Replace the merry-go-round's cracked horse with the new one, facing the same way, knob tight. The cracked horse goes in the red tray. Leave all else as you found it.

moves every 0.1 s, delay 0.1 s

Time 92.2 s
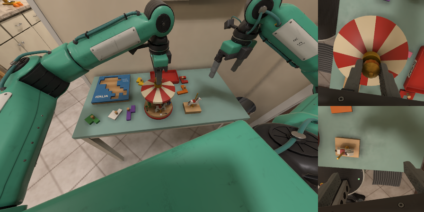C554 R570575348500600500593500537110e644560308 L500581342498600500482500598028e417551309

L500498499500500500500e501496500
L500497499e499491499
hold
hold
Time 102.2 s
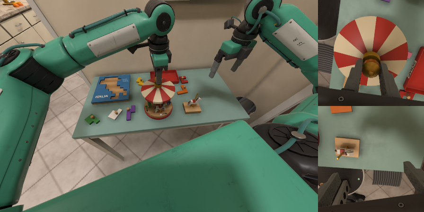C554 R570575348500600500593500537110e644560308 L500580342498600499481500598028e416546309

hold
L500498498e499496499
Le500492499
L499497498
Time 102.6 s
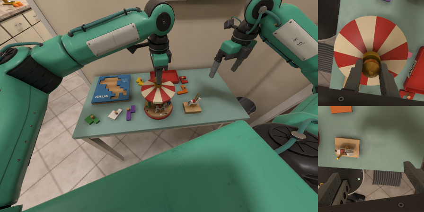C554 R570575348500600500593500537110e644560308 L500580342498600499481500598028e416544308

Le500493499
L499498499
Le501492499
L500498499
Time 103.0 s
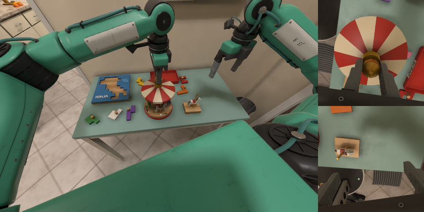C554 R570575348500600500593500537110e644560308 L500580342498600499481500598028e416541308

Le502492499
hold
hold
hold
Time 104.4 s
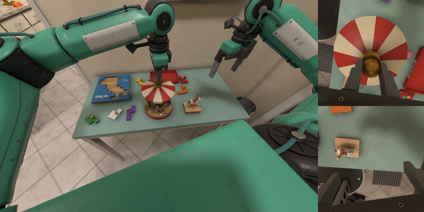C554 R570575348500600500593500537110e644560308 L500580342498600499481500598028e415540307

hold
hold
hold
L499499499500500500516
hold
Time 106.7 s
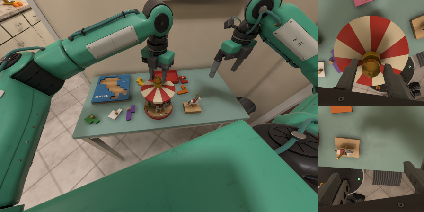C554 R570575348500600500593500537110e644560308 L500580342500600502575501433044e416549309

L500499499500560500500
L500500499500547500500
L499500498500523500500
L499499498500506500500
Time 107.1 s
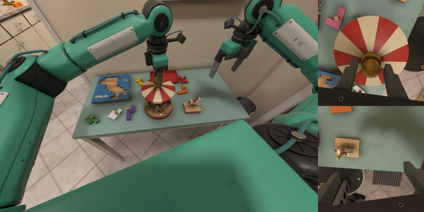C554 R570575348500600500593500537110e644560308 L500580342501600501519501402044e416551309

hold
hold
hold
L499499499500500500497
hold
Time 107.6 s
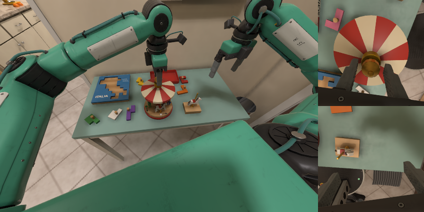C554 R570575348500600500593500537110e644560308 L500580342501600501519501402041e416551309

L500499499500500500497
hold
L500499498500500500497
L499499498
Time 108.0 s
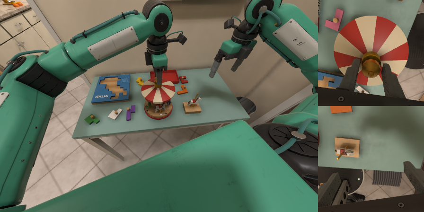C554 R570575348500600500593500537110e644560308 L500580342501600501519501402035e416551309

L499499498501500500497
L499499499
L499499499500500500497
hold
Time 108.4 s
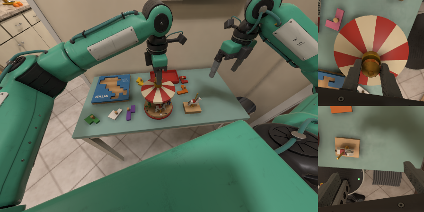C554 R570575348500600500593500537110e644560308 L500580342501600501519501402029e416551309

L500499498500500500497
hold
hold
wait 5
L500499499500488500500
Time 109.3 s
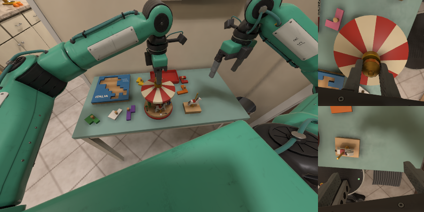C554 R570575348500600500593500537110e644560308 L500580342501600501519501402028e416551309

L500499499500465500500
L500499499501449500500
L499499499501444500500
L499499499500444499500
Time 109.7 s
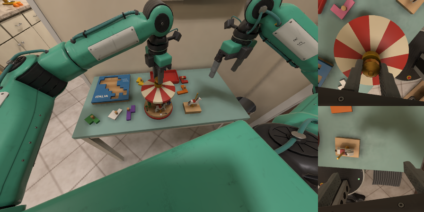C554 R570575348500600500593500537110e644560308 L500580342500600502567502426028e416550309

L499499499500444499500
L499499499501444500500
L499499499501444500500
L499499499501444499500
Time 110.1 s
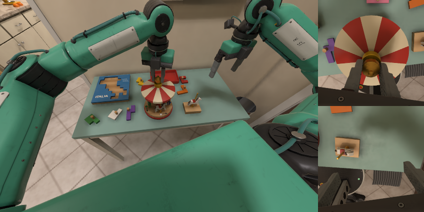C554 R570575348500600500593500537110e644560308 L500580342498600502600502500028e417550309

L499499499500444499500
L499499499500444500500
L499499498501444500500
L499499498501444500500
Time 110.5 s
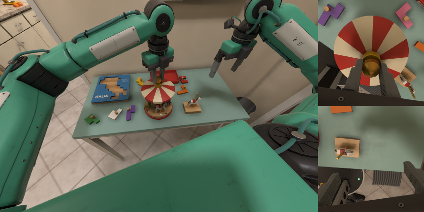C554 R570575348500600500593500537110e644560308 L500580342498600501567501574028e417551309

L499499498500444500500
L499499498500444500500
L499499498501458500500
L499499498501481500500
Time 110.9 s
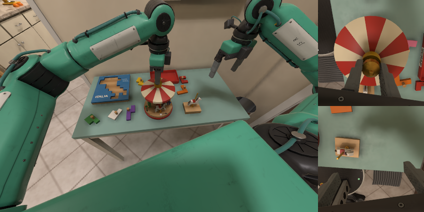C554 R570575348500600500593500537110e644560308 L500580342498600499492501600028e417551309

hold
L499499499500500500500
hold
hold
L500498499e499494499
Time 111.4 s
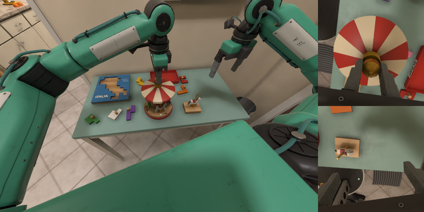C554 R570575348500600500593500537110e644560308 L500580342498600500483500599028e417551309

L500497499e500490499
hold
hold
hold
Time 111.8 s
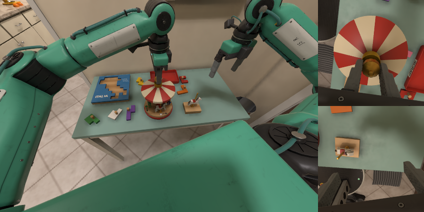C554 R570575348500600500593500537110e644560308 L500580342498600499483500599028e417548309

L499498498
hold
Le499493499
hold
L499498499e500491499
Le500492499
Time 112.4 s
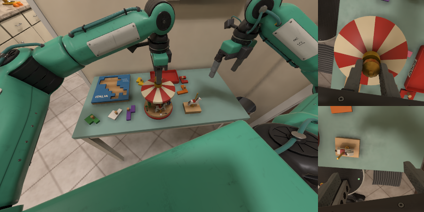C554 R570575348500600500593500537110e644560308 L500580342498600500483500599028e416545309

L499497499
Le500494499
hold
Le500494499
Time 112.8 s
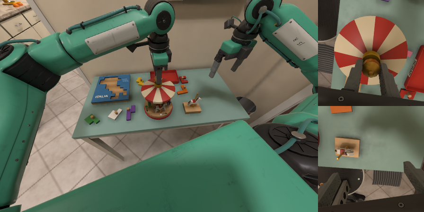C554 R570575348500600500593500537110e644560308 L500579342498600500483500599028e416542308

hold
hold
hold
hold
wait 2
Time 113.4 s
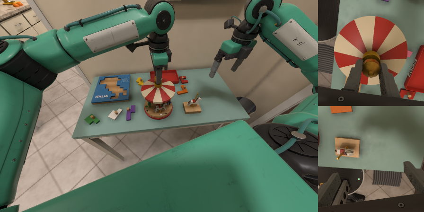C554 R570575348500600500593500537110e644560308 L500579342498600500483500599028e416541308

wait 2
L500500499
L500501499
hold
L499500498
L499500499
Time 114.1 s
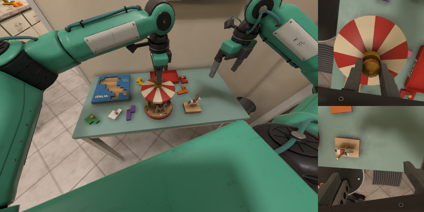C554 R570575348500600500593500537110e644560308 L500580342498600499483500599028e416542308

hold
hold
L499499499500500500516
hold
hold
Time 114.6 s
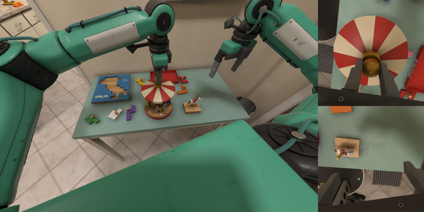C554 R570575348500600500593500537110e644560308 L500580342498600499483500599039e416542308

hold
L500499498
hold
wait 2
L499499499500513500500
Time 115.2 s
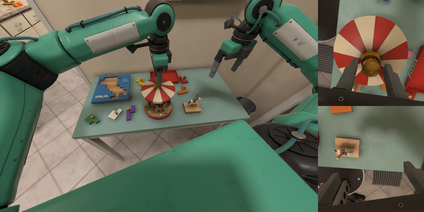C554 R570575348500600500593500537110e644560308 L500580342498600499483500599044e416542308

L499499499500537500500
L499499498500554500500
L499499498500560500500
L499499499500561500500
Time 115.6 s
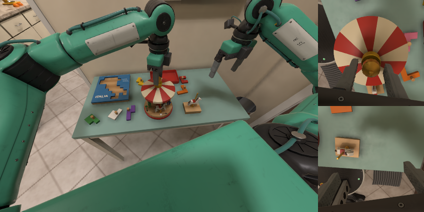C554 R570575348500600500593500537110e644560308 L500580342498600501550500586044e416544308

L500500499500560500500
L500499499500560500500
L499499498500560501500
L499499498500560501500
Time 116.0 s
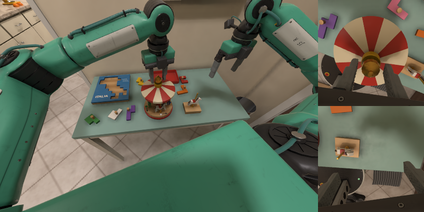C554 R570575348500600500593500537110e644560308 L500580342499600502599501515044e416548309

L500499499499560500500
L500499499499560500500
L500499498500560500500
L500499498501560500500
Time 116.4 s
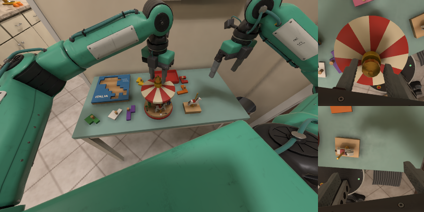C554 R570575348500600500593500537110e644560308 L500580342500600501573501432044e416550309

L500499498500560501500
L499499499500547501500
L499499499500524500500
hold
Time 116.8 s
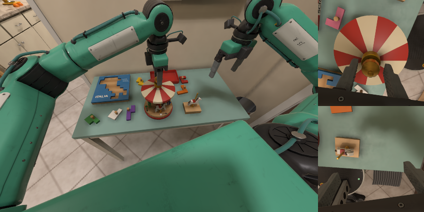C554 R570575348500600500593500537110e644560308 L500580342501600501517501401044e416552309

L500499498
hold
hold
hold
L499499499500500500497
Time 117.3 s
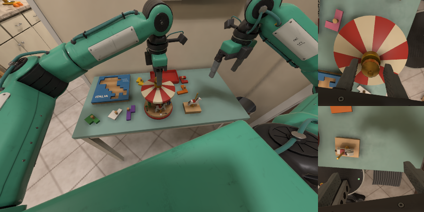C554 R570575348500600500593500537110e644560308 L500580342501600501517501401044e416552309

hold
L500499498500500500497
hold
L499499499500500500497
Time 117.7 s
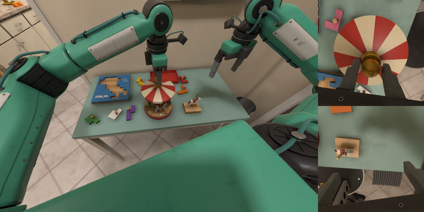C554 R570575348500600500593500537110e644560308 L500580342501600501517501401038e417552309

L499499499
L499499499501500500497
hold
L500499498500500500497
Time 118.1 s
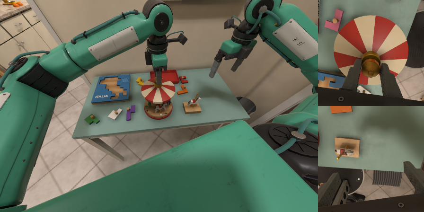C554 R570575348500600500593500537110e644560308 L500580342501600501517501401032e416551309

hold
L499500499500500500497
L499500499
hold
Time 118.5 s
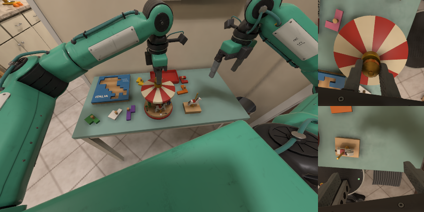C554 R570575348500600500593500537110e644560308 L500580342501600501517501401028e416551309

hold
hold
L500499499
hold
hold
L499499498
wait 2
L499499499500496500500
L499499499500477500500
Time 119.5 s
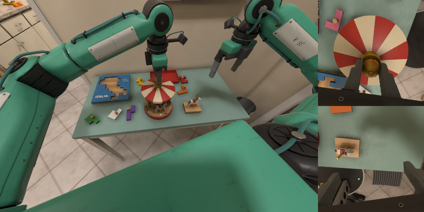C554 R570575348500600500593500537110e644560308 L500580342501600501519501402028e416551309

L500499499500457499500
L500499499501447499500
L499499499501445500500
L499499499500444500500
